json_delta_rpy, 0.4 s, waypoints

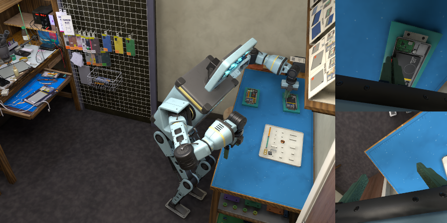R 389 -212 1057, 0 0 -100, 0 100 0, 110. L 379 629 896, -1 0 -100, 91 42 -1, 3. Base. Camera 850 -1358 2329, -47 60 -65, 79 61 0

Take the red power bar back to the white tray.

{"right": {"position": {"x": 0.0, "y": -0.2, "z": 0.0}}, "left": {"position": {"x": -0.2, "y": -1.4, "z": 9.2}, "grip": 0.04}, "base": {"forward": -0.1, "left": 0.0, "turn_left": 0.0}}
